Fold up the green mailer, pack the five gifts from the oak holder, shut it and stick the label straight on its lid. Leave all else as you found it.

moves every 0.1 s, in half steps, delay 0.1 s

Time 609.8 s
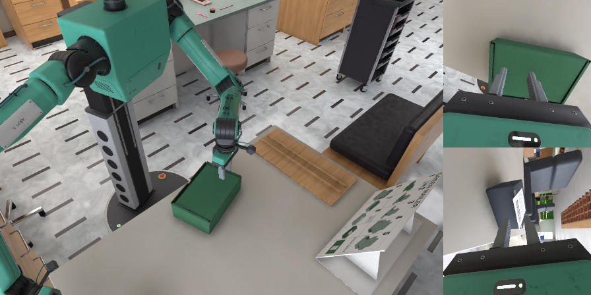C544 R413736324596521481521402496026e348640372 L507722442500600500452500413040e512688533

R553504492
R542502492
R522502497
R508498501500500500478
R501498503
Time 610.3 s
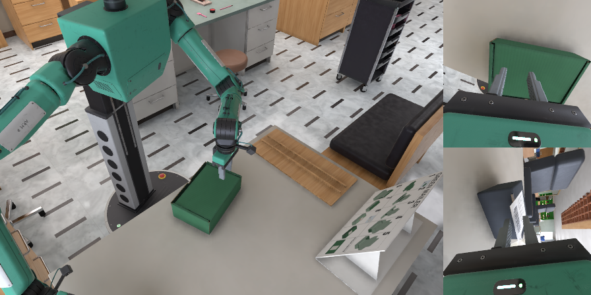C544 R423738321596521481520402496011e352643371 L507722442500600500452500413040e512688533

hold
hold
R499504504
R499496504
R497484503
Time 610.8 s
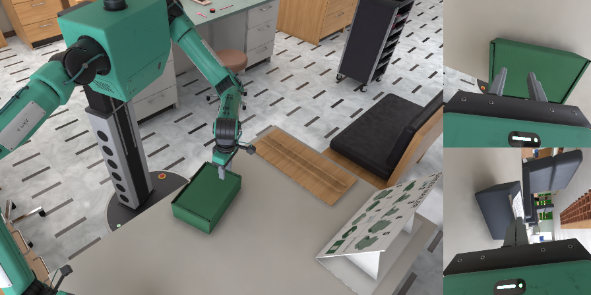C544 R423737321596520481519402496000e352644371 L507722442500600500452500413040e512688533

R492458506
R487438506
R487432508
R491442508
R498464508
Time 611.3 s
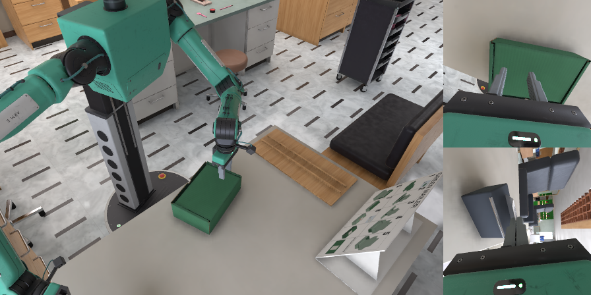C544 R421725322596521481521402496000e347633372 L507722442500600500452500413040e512688533

R505484512500502500500
R512494523
R516494535
R521494547501502498500
R528494557500504500500
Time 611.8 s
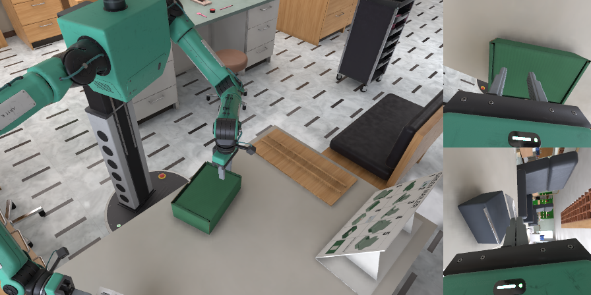C544 R424721327596521480521402495000e345627373 L507722442500600500452500413040e512688533

R535498568500506500500
R541498576498506499500
R546498586500506500500
R551496596500508500500
R556496606500508500500
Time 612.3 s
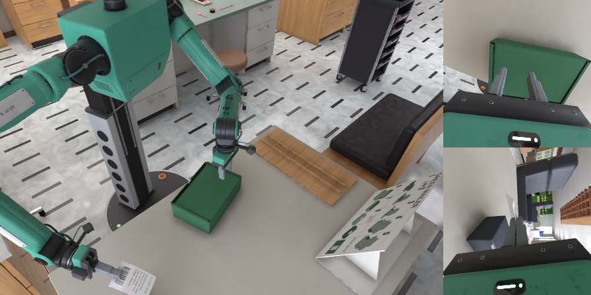C544 R435721347594521474520402494000e344625373 L507722442500600500452500413040e512688533

R564498615500508500500
R568498622500510500500
R575498635501510498500
R578496643498510499500
R582496650498512499500e563614499
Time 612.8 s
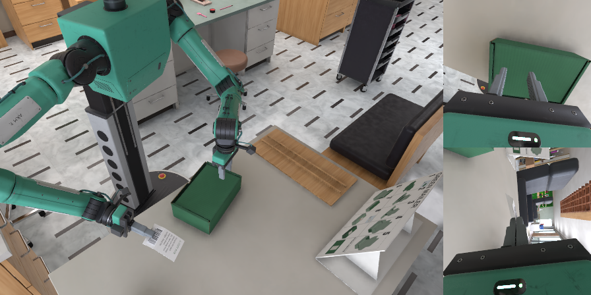C544 R454721380591521465519402492000e349637371 L507722442500600500452500413040e512688533

R588498660500512500500e585638510
R590498665500512500500e600658530
R590498667498512499500e615668553
R585498661498512499500e624660577
R560498614500508500500e591608565
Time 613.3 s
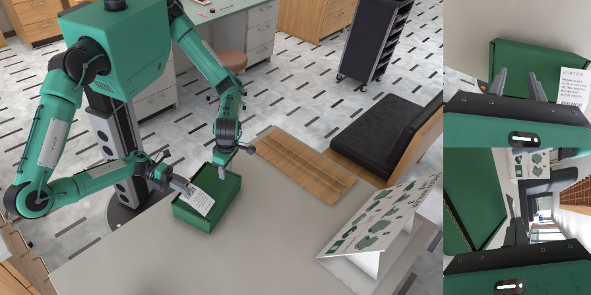C544 R478721423587521454518402490000e372675378 L507722442500600500452500413040e512688533

R524498550500504500500e538542531
R501498509
hold
hold
hold
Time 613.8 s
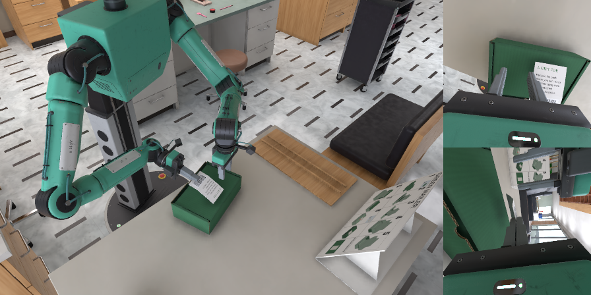C544 R483721433585521452518402490000e384689387 L507722442500600500452500413040e512688532

R501514503 L492504481500502500500
R501530504 L479510453
R497536503 L468520437
R492536504 L463530438
R489534507 L468536454
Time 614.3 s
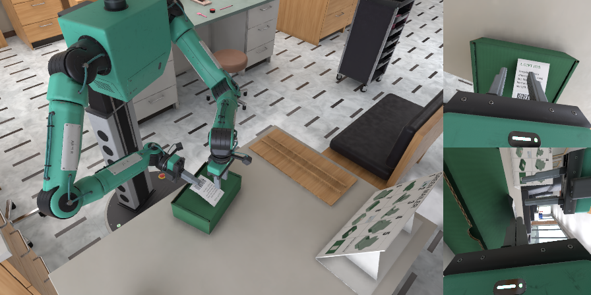C544 R483728434585521452518402490000e384691388 L503725431500600500451500413040e507686524

R491528510 L480540471
R495516509 L492542487
L497540497
L499526502
R497498501500500500516 L499512502
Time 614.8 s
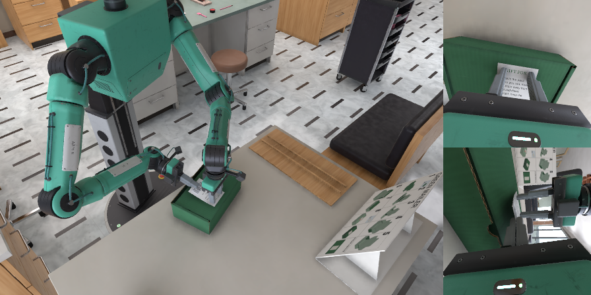C544 R482733435585521452518402490000e383693390 L499736425500600500451500413039e501687518

R497496501
R492494504
R482492511
R469488519e490498497
R453480529e484498499
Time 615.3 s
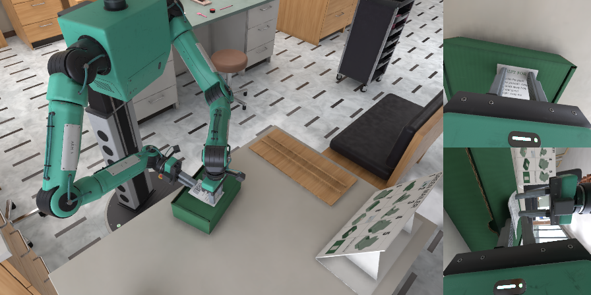C544 R479732436585521452518402490016e382693390 L499736425500600500451500413040e500688518

R442472532500500500504e474500502 L497506503
R450472518e474494496 L489494509
R465474497499500502500 L476484516
R468476475501500504500 L464486522e501510515
R461478456503500505505 L457500528e496514518
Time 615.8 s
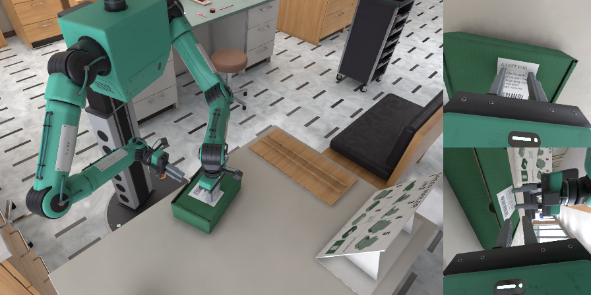C544 R467725439585522452520403489020e376691389 L496735427500600500451500413040e500689519

R450480438505500506500 L468512521e494514513
R443482421506500508507 L484516510
R439486403506500513500 L495510503
R433488386506500513508 L496504505
R425492373508500515500 L486494510
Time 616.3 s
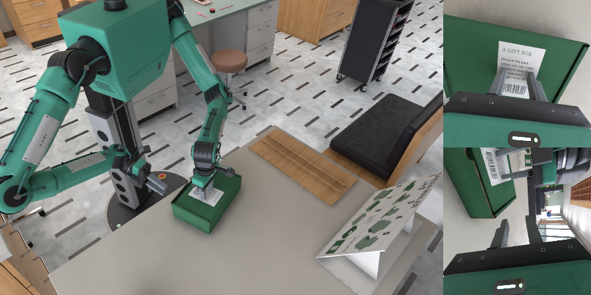C544 R452721418583532454528405484040e361668376 L490737430501600500451500413040e500692522

R426494376508502515500 L476484517
R452492422 L463486524
R482496477501500503500 L457498528
L471512520
L489518509
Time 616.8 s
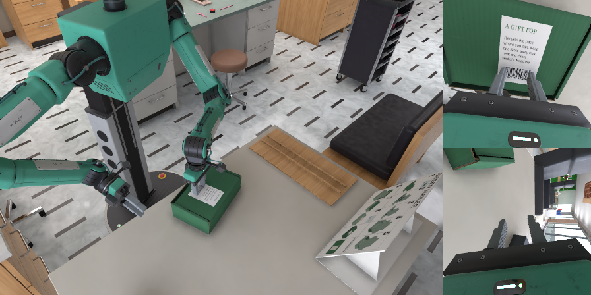C544 R440720397580541455535409480040e347637372 L482736435500600500451500413040e498695525

L497514503
L497502503
L497484503
R499498502 L496460505
L500444513e518486497
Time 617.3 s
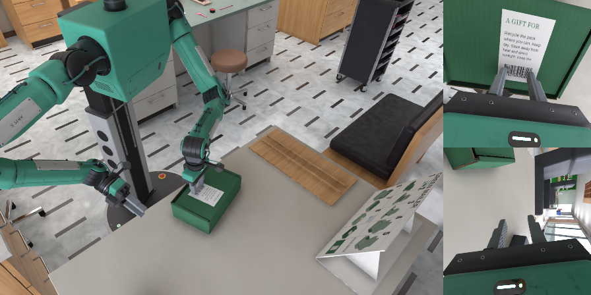C544 R440720396580541455535409480040e347637372 L481735435500600500451500413040e498696526

L506448527e534478507
L517452545e555470524
L524454562e573460540
L533456582e594444559
L539458601e608422576
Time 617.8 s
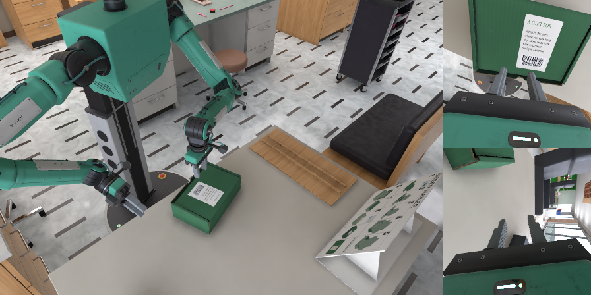C544 R440720396580541455535409480040e347637372 L485722446500600500451500413040e509690531

L546462618e606412597
L547464622e586426607
L528478582e545460571
Le511490525
hold
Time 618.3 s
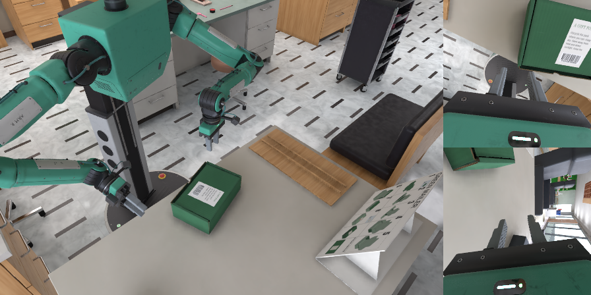C544 R440720397580540455535409480040e347637372 L495714471500600499451499413040e532672555

L498500499
hold
R501496504
R501496504 L500498506
R501496504
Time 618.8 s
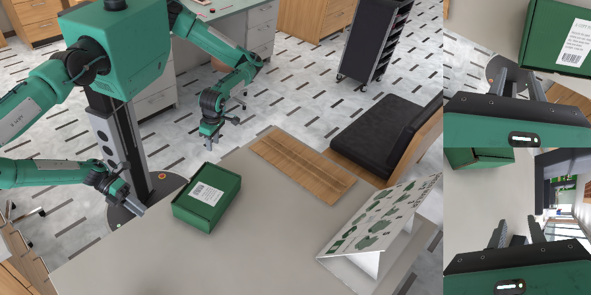C544 R440720396580541455535409480040e347637372 L495714471500600500451500413040e532672555

hold
R499498502 L499498502
hold
hold
hold
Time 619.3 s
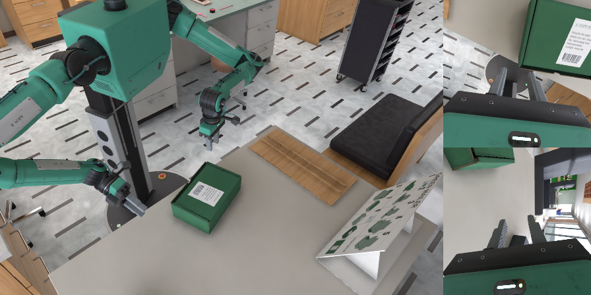C544 R440720397580541455535409480040e347637372 L495714471500600500451500413040e532672555

hold
hold
hold
hold
hold
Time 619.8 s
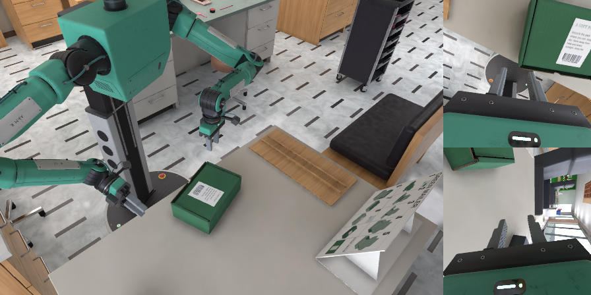C544 R441720397580541455535409480040e347637372 L495714471500600500451500413040e532672555

done
